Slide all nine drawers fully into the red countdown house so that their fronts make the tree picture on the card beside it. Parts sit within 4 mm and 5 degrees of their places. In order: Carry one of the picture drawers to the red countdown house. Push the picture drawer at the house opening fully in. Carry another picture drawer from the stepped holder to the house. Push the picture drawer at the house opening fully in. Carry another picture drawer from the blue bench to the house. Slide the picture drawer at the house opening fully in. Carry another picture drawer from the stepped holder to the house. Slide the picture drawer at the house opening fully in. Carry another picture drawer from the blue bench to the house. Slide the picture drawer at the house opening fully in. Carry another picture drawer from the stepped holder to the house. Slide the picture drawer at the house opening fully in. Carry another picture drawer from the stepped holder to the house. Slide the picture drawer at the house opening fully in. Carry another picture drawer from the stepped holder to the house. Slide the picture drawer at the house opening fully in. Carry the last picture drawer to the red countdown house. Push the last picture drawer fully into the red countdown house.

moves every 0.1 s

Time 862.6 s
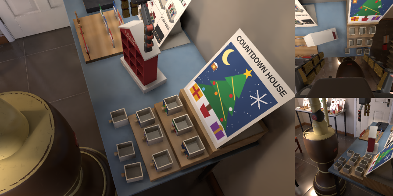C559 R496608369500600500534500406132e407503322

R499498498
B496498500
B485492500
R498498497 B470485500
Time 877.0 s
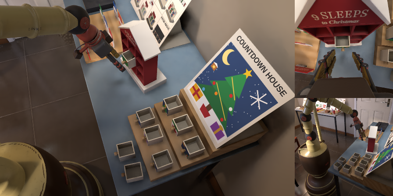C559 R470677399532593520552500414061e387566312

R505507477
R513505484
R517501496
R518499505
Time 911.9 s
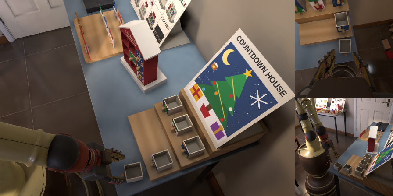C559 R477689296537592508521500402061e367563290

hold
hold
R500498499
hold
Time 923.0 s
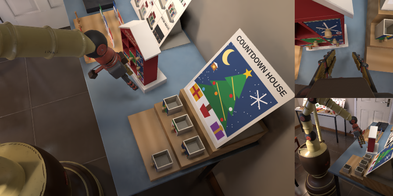C559 R486686382533593518546501411061e393569312

R535482458499504500500
R537481460499504499500
R538482460499505499500
R539481462500505499500
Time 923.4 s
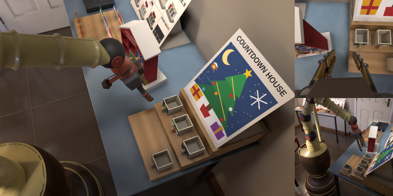C559 R501678365534593516541500409061e396568307

R537484466500504500500
R533487471499504500500
R524491479499504499500
R515495487499504499500
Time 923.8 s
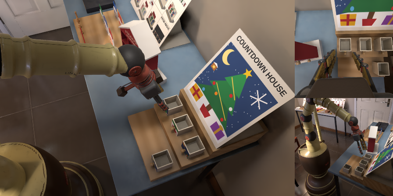C559 R514674355534593514536501407061e401568305

R506497494
R501498497500501499500
hold
R499499499
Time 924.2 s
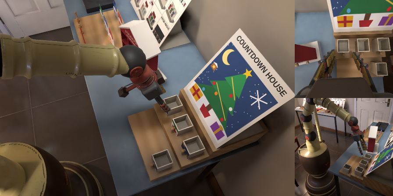C559 R515674354535593513535500406061e402568305

R500499499
hold
hold
R500499499
hold
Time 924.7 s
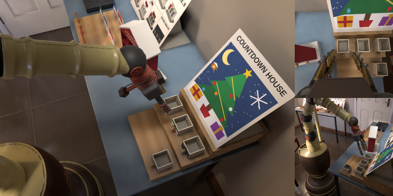C559 R515674354535593513535500406061e402569305

hold
hold
R500501499
R502505500
R504511502500501500500
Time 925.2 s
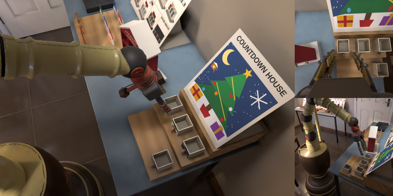C559 R515675354535593513535500406061e403569305

R507515503
R507517503
R507517502
R505513501
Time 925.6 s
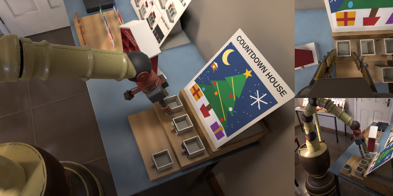C559 R518682356535593512534500406061e408572308

R502507500
R500502499
hold
hold
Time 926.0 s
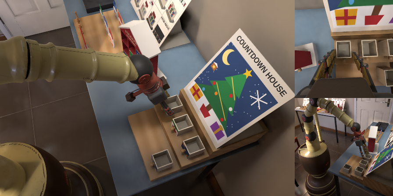C559 R519686356535593513534500406061e409573308

R500498499500500500480
hold
hold
R499499499
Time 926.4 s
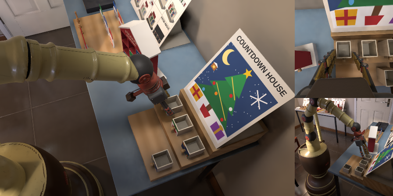C559 R520686356535593512534500406061e410573308

hold
hold
hold
hold
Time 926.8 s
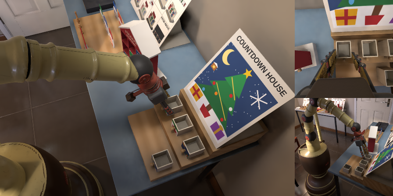C559 R520686356535593512534500406051e410573308

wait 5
R499498499
hold
hold
R496494500
R492489502
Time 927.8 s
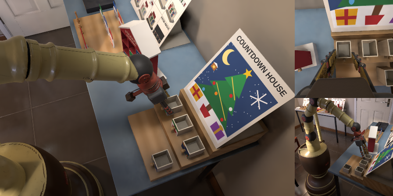C559 R519685356535593512534500406051e409572308

R483483506
R474479510
R465477514500499499500
R459477517
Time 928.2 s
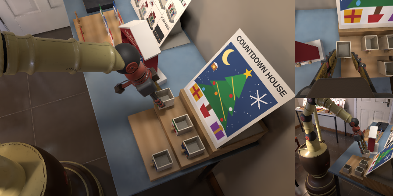C559 R509678361536592513534499406051e400569307

R456479519501499499500
R456480521501498499500
R456482522
R457482524501498500500
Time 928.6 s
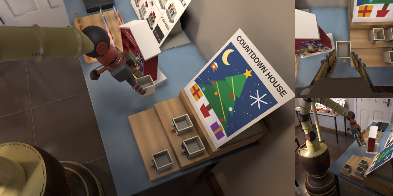C559 R491670370538591514536499407051e386565303

R459483527501498499500
R461484530501498499500
R465486535502497499500
R471487539502497498500
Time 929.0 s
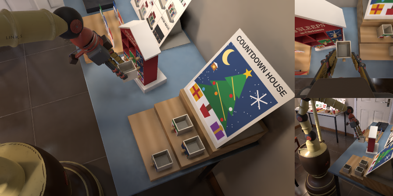C559 R475663384540590516539499408051e379563301

R481489539502497498500
R490491536502497498500
R496494526
R499495516501498499500
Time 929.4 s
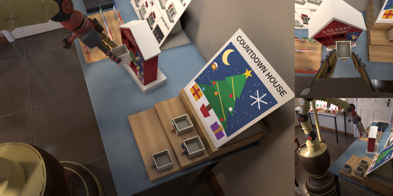C559 R469660399542589518542499409051e380564306

R500496506501499499500
hold
R499498499
hold
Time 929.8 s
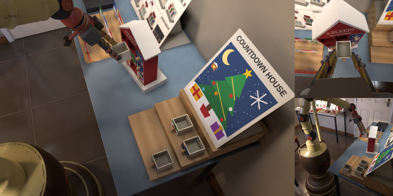C559 R469660400543588519542499409051e381564306

hold
R502499501
R504499503
R505500504
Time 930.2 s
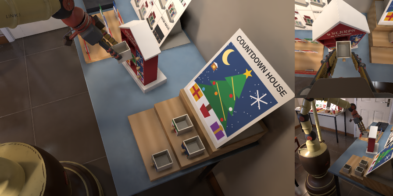C559 R470660401543588519542499409051e381564308

R505501504
R505501505
R505500505500499500500
R508497504499496503500
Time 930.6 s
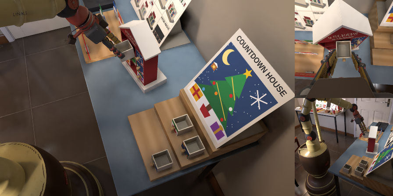C559 R473661404542588519543499410051e384565310

R512495502498493506500
R517495504497493506500
R515496505497494505500
R508497503
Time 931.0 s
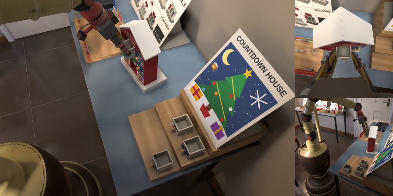C559 R479660406533593519551500414051e390566315

hold
hold
hold
R500498499500500500514
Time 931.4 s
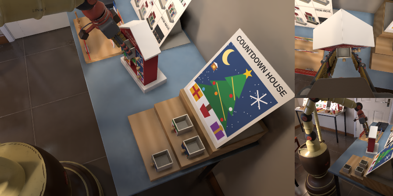C559 R479660406532593519552500414051e390567316

R500498499500500500510
hold
R499498498
hold
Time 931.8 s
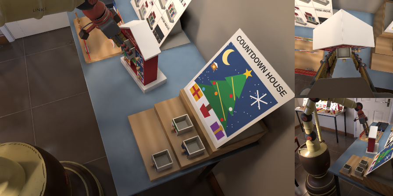C559 R479660406532593519552500414056e391567316

hold
R499498498
R495499496
R489500492
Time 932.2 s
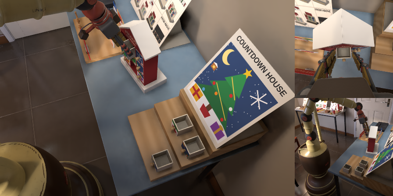C559 R479660406532593519552500414061e390566315

R480501487
R475503481
R481505476
R492506473500500501500
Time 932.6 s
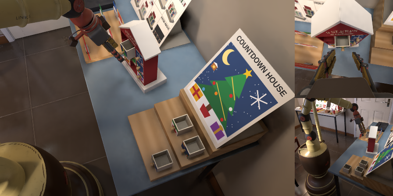C559 R471661400533592519552500414061e384564308

R505506477
R513505483
R517502496
R518499506
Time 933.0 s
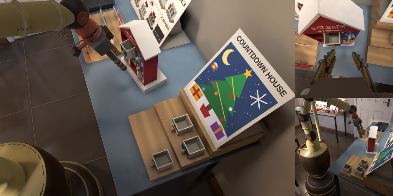C559 R475664392532593520552500414061e384564307

R516498510
R513498508
R509497504
R506496502
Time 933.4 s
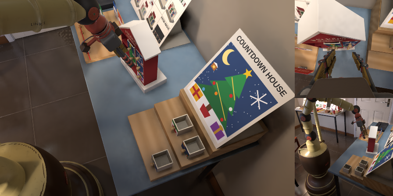C559 R481664396532593519552500414061e389566311

R503498500
hold
hold
R500499493500501500500
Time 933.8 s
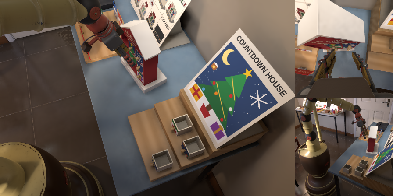C559 R482664397532593519552500414061e390566311

R500500484500503500500
R502503471500504500500
R505505460500504500500
R508507450
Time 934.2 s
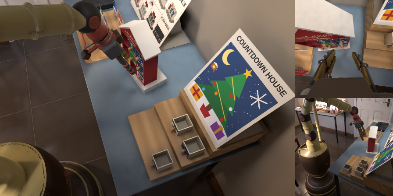C559 R483666386533593518548500412061e387565307

R510508446500502500500
R512509444
R513509444
R513509445
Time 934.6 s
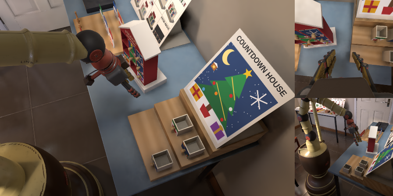C559 R488670363533593518546501411061e383564299

R513509445
R514508444
R514508444
R515508445499501499500
